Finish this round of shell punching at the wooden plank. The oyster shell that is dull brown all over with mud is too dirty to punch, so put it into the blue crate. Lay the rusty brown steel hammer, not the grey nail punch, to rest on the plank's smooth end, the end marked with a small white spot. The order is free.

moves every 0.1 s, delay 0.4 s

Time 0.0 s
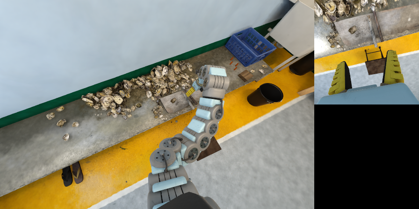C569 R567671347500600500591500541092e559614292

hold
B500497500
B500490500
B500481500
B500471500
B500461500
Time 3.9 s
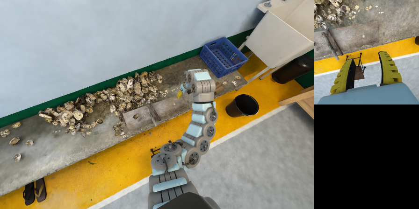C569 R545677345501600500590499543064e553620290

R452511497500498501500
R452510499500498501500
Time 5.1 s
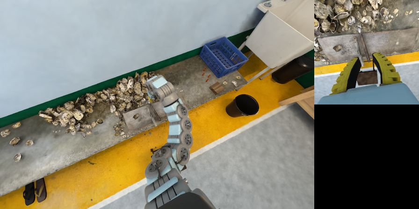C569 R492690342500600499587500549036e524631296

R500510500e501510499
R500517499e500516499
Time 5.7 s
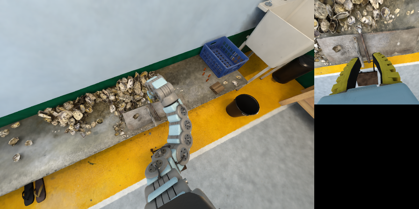C569 R492691342500600499587500549036e524630296

R500517500e501518500
R500520500e500519500
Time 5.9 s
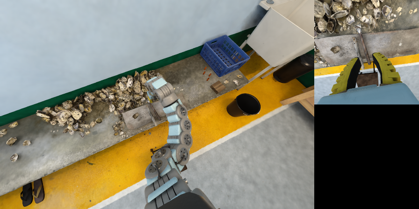C569 R492692342500600499587500549036e524630295

R500521500e500520499
R500518500e500518500
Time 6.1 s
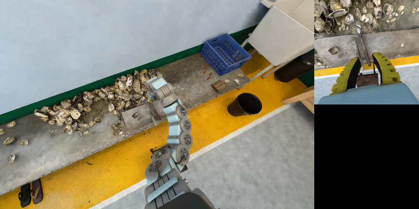C569 R492692342500600499587500549036e524631295

R500518500e501518500
R500520500e501520500
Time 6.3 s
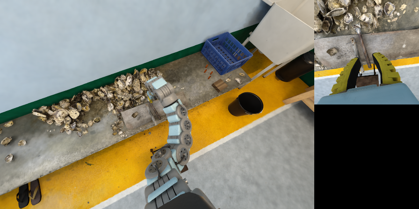C569 R492691342500600499587500549036e524630295

R500521500e500521500
R500518500e500519500
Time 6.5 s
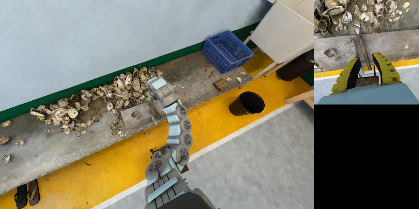C569 R492692341500600499587500549036e523631295

R500512500e501515501
hold
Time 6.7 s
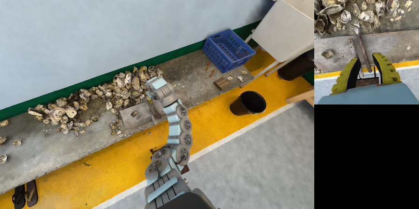C569 R492692342500600499587500549036e524630295

R500501500
hold
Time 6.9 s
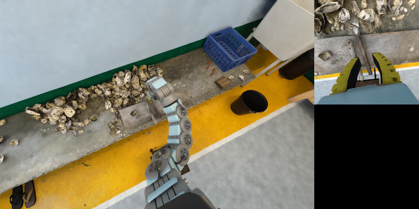C569 R492692342500600499587500549036e524630295

hold
hold
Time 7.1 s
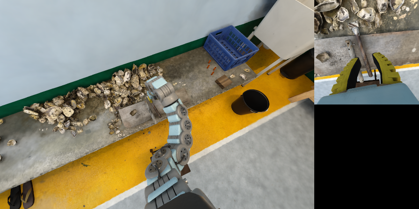C569 R492690341500600499587500549036e524630295

R498511500
R497523500
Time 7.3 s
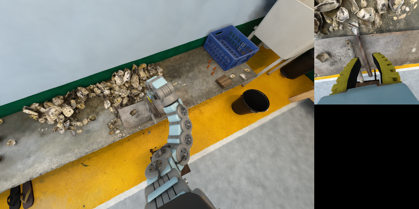C569 R492690342500600499587500549036e524631295

R496530499501500500500
R496531499
R498528499
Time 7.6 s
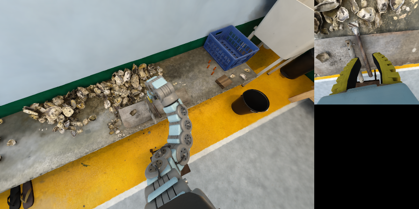C569 R492690341500600499587500549036e524631296

R498524500501501500500
R499519499
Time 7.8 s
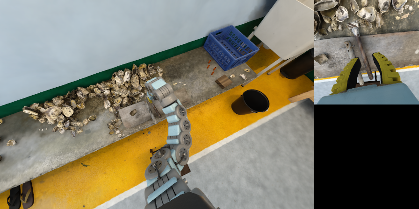C569 R491695342500600499587500549036e522634295

R500514499
R500509501
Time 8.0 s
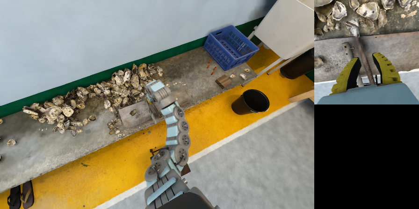C569 R490702341500600499587500550036e520637294

R501507502
R501504501
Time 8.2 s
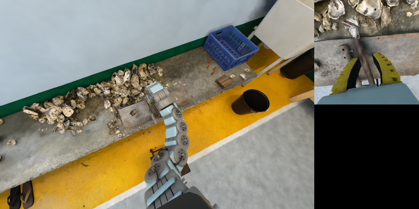C569 R489708341500600499587500549036e519640293

R502502500
hold
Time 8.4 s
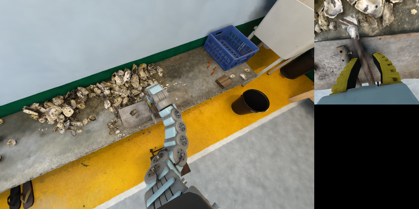C569 R489711341500600499587500549035e518642292

R501502500500500499490
R501502500500500499490
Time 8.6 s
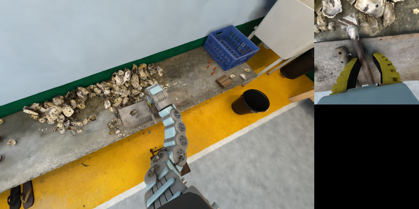C569 R489712341500600500587500549036e518643292

R502502500500500500490
R503502500500500500490
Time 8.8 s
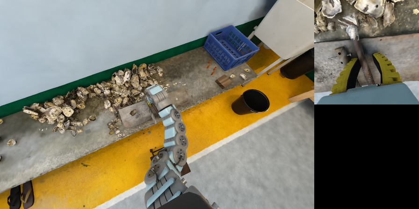C569 R489712341500600500587500549036e518643292

R502502500500500500475
hold
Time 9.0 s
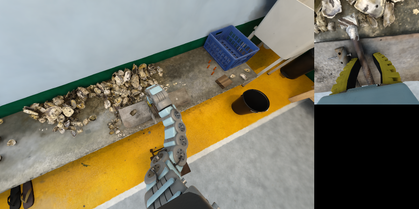C569 R489712341500600500587500549034e518643292

hold
hold
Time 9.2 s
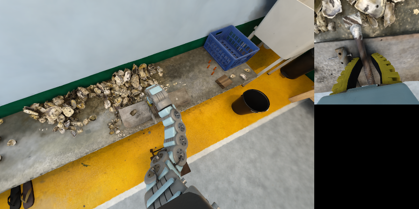C569 R489712341500600500587500549025e518643292

R500500499
R501493499
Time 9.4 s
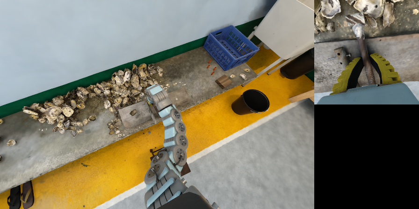C569 R489712342500600500587500549018e518643292

R501484499
R501475501
